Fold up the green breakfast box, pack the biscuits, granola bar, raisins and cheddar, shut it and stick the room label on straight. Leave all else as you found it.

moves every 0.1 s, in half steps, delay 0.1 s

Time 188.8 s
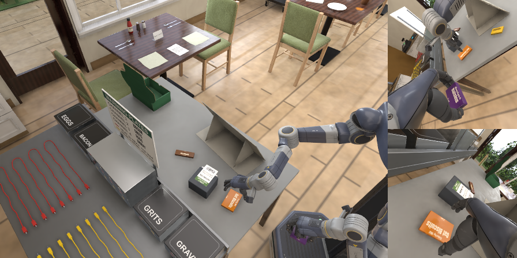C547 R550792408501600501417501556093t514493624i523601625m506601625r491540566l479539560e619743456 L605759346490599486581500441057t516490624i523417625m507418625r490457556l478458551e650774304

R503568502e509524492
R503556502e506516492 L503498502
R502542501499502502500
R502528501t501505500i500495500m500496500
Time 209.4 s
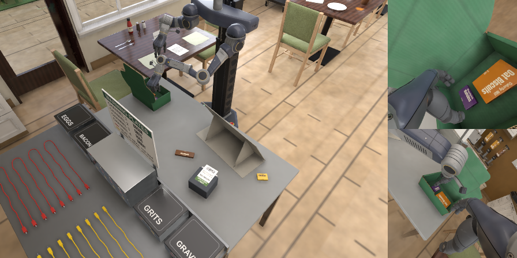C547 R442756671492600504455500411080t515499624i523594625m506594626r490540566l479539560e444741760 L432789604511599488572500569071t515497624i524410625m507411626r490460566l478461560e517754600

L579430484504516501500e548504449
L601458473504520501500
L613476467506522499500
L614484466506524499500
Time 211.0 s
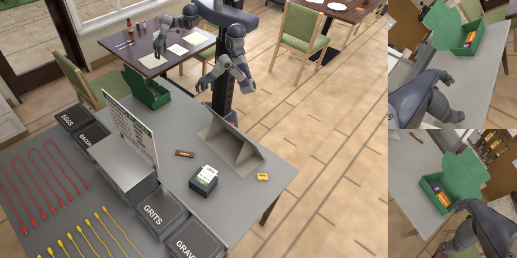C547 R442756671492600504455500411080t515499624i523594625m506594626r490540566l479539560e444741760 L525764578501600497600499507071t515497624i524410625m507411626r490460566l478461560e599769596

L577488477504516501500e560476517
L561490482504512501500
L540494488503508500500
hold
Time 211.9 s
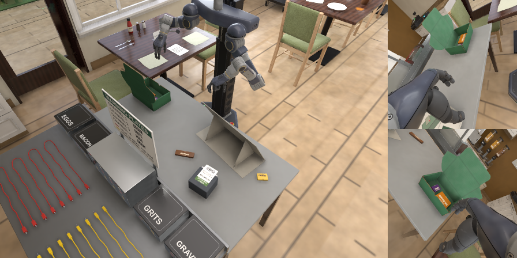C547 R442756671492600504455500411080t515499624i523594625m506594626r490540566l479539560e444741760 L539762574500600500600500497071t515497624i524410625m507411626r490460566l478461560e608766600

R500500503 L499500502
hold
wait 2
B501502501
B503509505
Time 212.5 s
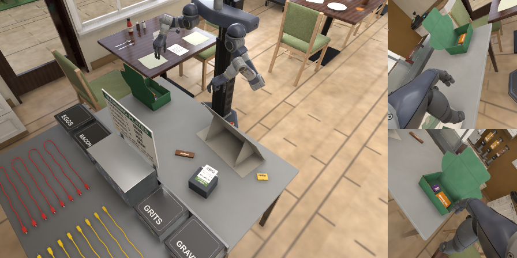C547 R442756671492600504455500411080t515499624i523594625m506594626r490540566l479539560e445741760 L538762574500600500600500497071t515497624i524410625m507411626r490460566l478461560e608766599

B507519510
B511529514
B514538519
L505504494502500501500 B516546523
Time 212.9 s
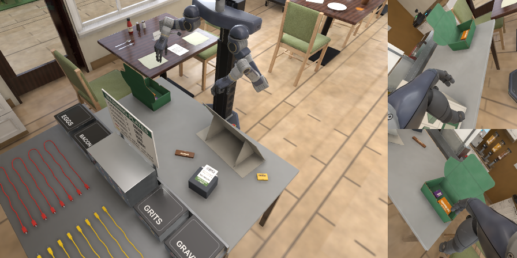C547 R447756659492600503458500409080t515499624i523594625m506594626r490540566l479539560e446741750 L546762565500600499600500500071t515497624i524410625m507410626r490460566l478461560e613766594

B518552527
B520557529
B521561531
B521563532
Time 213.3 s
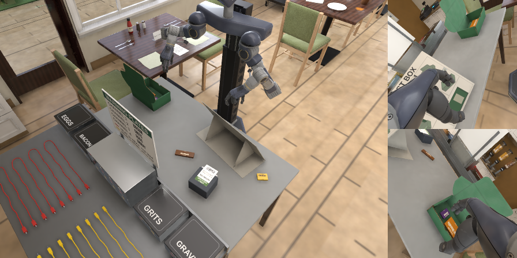C547 R460756628492600503466500406080t515499624i523594625m506594626r490540566l479539560e451741721 L567762543500600500600500509071t515497624i524410625m507410626r490460566l478461560e630766578

B521564533
B521563532
B521559530
B519554528
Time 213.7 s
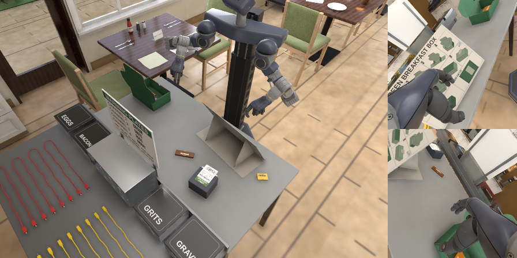C547 R479756593491600502475500403080t515499624i523594625m506594626r490540566l479539560e461741685 L594763519500600500598500518071t515497624i524410625m507411626r490460566l478461560e653766561

B517549525
L498496506 B514542521
B512533517
B509524512
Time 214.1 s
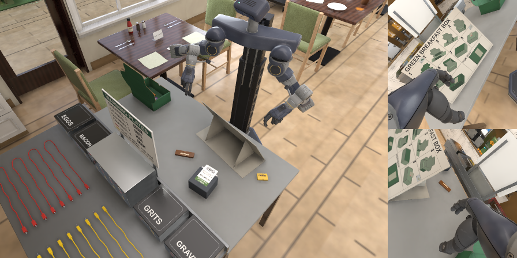C547 R497756566491600502483500402080t515499624i523594625m506594626r490540566l479539560e473741653 L617763502499600500597500526071t515497624i524410625m507411626r490460566l478461560e675766547

B505514507
hold
hold
hold
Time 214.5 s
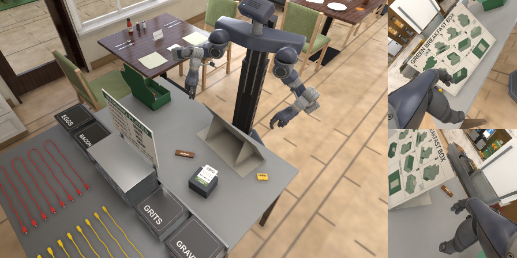C547 R500756563491600502484500401080t515499624i523594625m506594626r490540566l479539560e475741649 L620762499500600500596500527071t515497624i524410625m507411626r490460566l478461560e679766545

hold
hold
hold
hold
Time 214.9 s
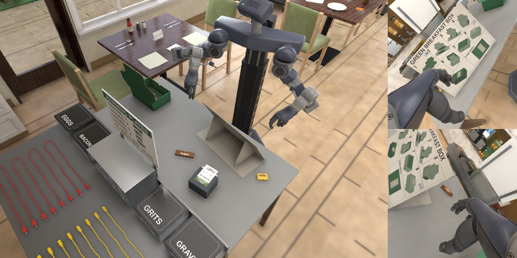C547 R500756563491600501484500401080t515499624i523594625m506594626r490540566l479539560e475741649 L620762499500600500596500527071t515497624i524410625m507411626r490460566l478461560e679766545

hold
R489506478t500502500i500499500m500499500 L502504481500502500500t500501500i500499500m500498500
R476512450500502497500t500505500i500495500m500496500 L504512457500506500500t500503500i500496500m500496500
R461518423t500505500m501496500 L502518433500510500500
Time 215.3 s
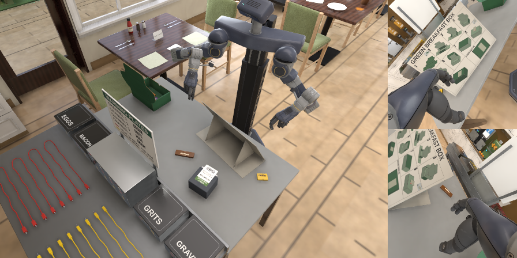C547 R498757560492600501484500401079t515500624i523594625m506594626r490540566l479539560e474741647 L620763497500600500597500526072t515497624i524409625m507409626r490460566l478461560e679766544

R455522408500502497500t500505500i500495500m501495500e479498437 L502522420500512500500
R453524401497502498500t500505500i500495500m500495500e482496432 L504522414500512500500t500501500
R450522402497502498500t500501500i501500500m500499500e486498430 L507522411497512500500
R450522402497502498500t500509500i500496500m500496499r500500499l500501499e490500428 L507522408497512500500
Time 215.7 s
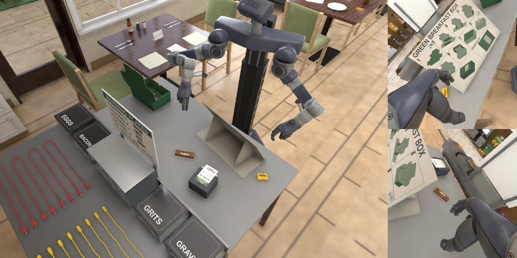C547 R488762539495600502482501402066t515506624i523587625m506587626r490540566l479539560e470741634 L621768479500600501598500517078t515500624i524406625m507407626r490460566l478461560e678762535

R454524400497502498500t500502500i500498500m500498500r500501500e494496424 L502524407498512499500
R463528396t500509500i500495500m500495499r500500499e498496419 L490524410497512500500
R473534396497504498500t500498500i501500500m500499500r500500501l500500501e505502417 L476526414497512500500
R496542399i500501500e512506415 L456530430498512499500
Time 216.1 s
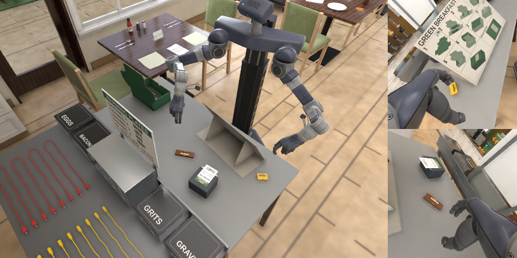C547 R479769514498600501480501402056t515513625i524584625m506584625r490540565l479540559e469740612 L619774456500600501600500507078t515500624i524406625m507407626r490460566l478461560e672752519

R519548405497502498500e519508415 L441532445498512499500
R533546417m500501500e523508423 L437530460497510500500
R536542429496502499500 L442524470499506502500
R532534444 L452518477499504502500
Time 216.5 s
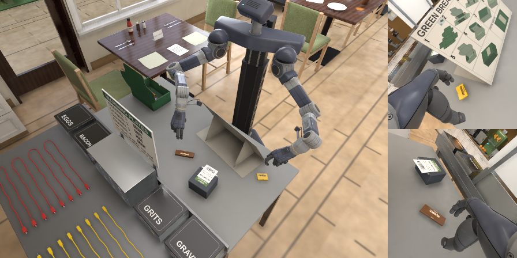C547 R484778497499600501479501402061t515509624i524585625m506585625r490540566l479539560e472741599 L608781446500600501600500500078t515500624i524406625m507407626r490460566l478461560e664749511

R525526456498502499500 L462514483497504500500
R513514477 L479508491
R505502494
hold
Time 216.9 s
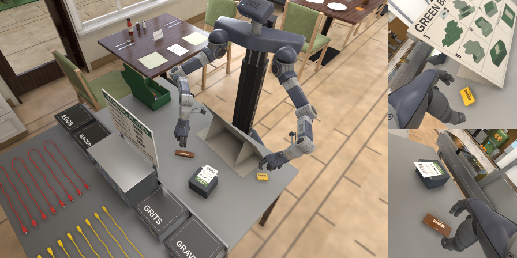C547 R488783489500600501478501402061t515509624i524585625m506585625r490540566l479539560e476743590 L601784442500600500600500498078t515500624i524406625m507407626r490460566l478461560e657748507

hold
hold
hold
R499500502
hold
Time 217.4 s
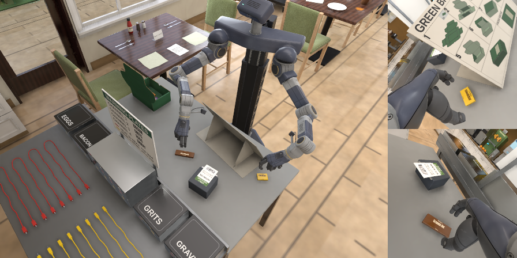C547 R488783489500600500478500402061t515509624i524585625m506585625r490540566l479539560e476743590 L601783443500600500600500498078t515500624i524406625m507407626r490460566l478461560e657748507

hold
R496528486 L478528505500504500500t500501500i500499500m500499500
R492558471498502499500 L462558506500508500500
R495574478e521524483 L471574505
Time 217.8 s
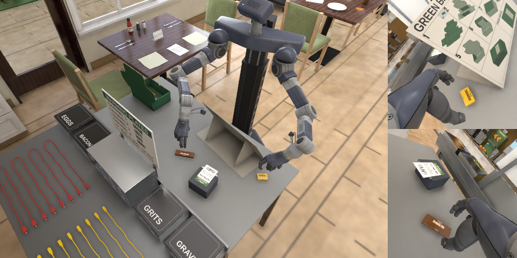C547 R487787486500600500478500402061t515509624i524585625m506585625r490540566l479539560e478745588 L599788443500600500600500496079t515500624i524406625m507406626r490460566l478461560e654750507

R499574494e517526495 L492574501
R502566504e514526501 L500568503
R502554504e514522498 L501556506
R502540501e511514496 L499540504
